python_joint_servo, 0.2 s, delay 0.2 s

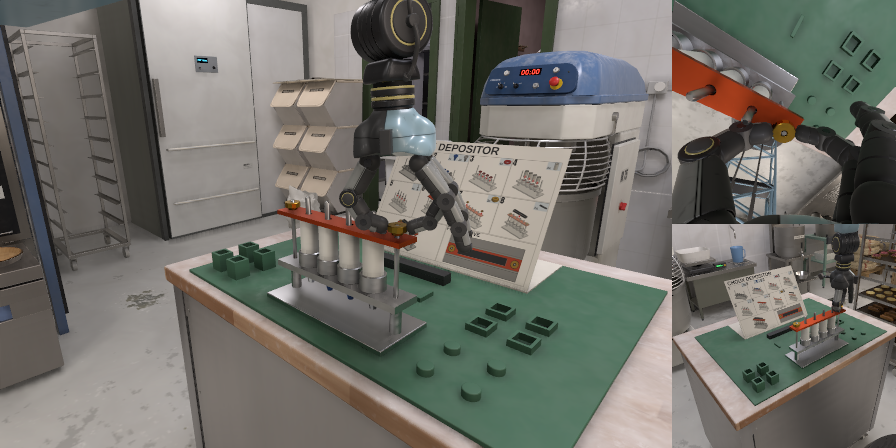R joints -7 50 -4 130 32 0 45, 521 13 1089, 2 -5 -100, 30 -95 5, 26, tips 0 -25 158, 30 95 176, 0 23 160, -30 95 176. Torso joints 894. Camera -15 -260 1277, 78 56 -28, 58 -82 -2
arm.servo_j([-0.116, 0.864, -0.062, 2.267, 0.566, -0.007, 0.778])
arm.gripper.move(0.026)
arm.move_thumb(0.000, -0.025, 0.158)
arm.move_index(0.030, 0.095, 0.176)
arm.move_middle(0.000, 0.023, 0.160)
arm.move_ring(-0.030, 0.095, 0.176)
torso.move(0.894)

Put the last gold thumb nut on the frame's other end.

arm.servo_j([-0.117, 0.864, -0.063, 2.267, 0.573, -0.005, 0.786])
arm.gripper.move(0.034)
arm.move_thumb(0.000, -0.031, 0.158)
arm.move_index(0.030, 0.097, 0.175)
arm.move_middle(0.000, 0.028, 0.160)
arm.move_ring(-0.030, 0.097, 0.176)
